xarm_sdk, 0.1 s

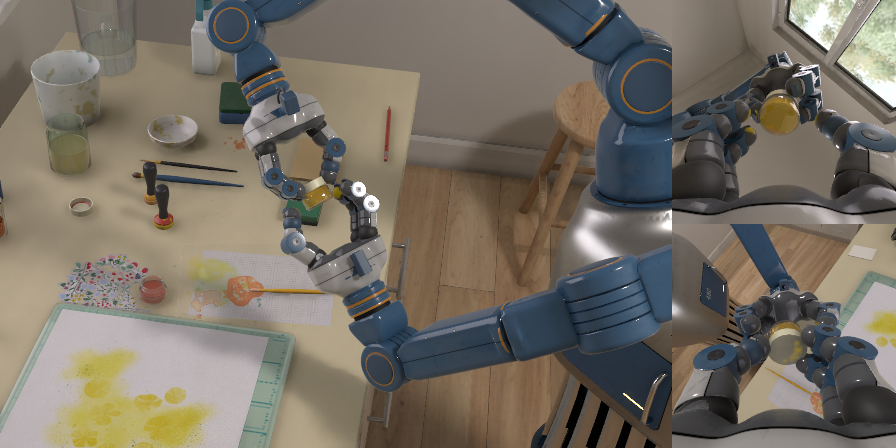R 466 -334 267, -4 75 -67, 95 -18 -25, 25, tips 0 -24 115, 14 25 117, -20 24 116. L 471 -300 238, 4 -74 67, 99 -4 -11, 59, tips 0 41 115, 15 -41 117, -15 -40 117. Camera 1175 610 1142, -49 -61 -63, -80 60 5
right.set_servo_cartesian([466.0, -333.8, 266.5, -159.3, -44.6, 64.5])
right.set_gripper_position(188)
right.move_thumb(0.0, -23.7, 114.7)
right.move_index(14.0, 24.7, 117.0)
right.move_middle(-19.9, 23.7, 116.4)
left.set_servo_cartesian([470.7, -299.6, 238.1, -9.5, 47.5, -99.5])
left.set_gripper_position(440)
left.move_thumb(0.0, 41.5, 115.4)
left.move_index(15.1, -40.7, 116.9)
left.move_middle(-15.5, -40.2, 117.0)

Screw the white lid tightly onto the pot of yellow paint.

right.set_servo_cartesian([465.3, -333.4, 265.6, -172.4, -47.7, 82.8])
right.set_gripper_position(77)
right.move_thumb(1.0, -6.6, 104.9)
right.move_index(7.6, 7.4, 108.0)
right.move_middle(-10.1, 9.2, 109.3)
left.set_servo_cartesian([470.6, -299.5, 238.2, -9.5, 47.5, -99.5])
left.set_gripper_position(444)
left.move_index(15.1, -40.9, 117.0)
left.move_middle(-15.7, -40.3, 116.9)
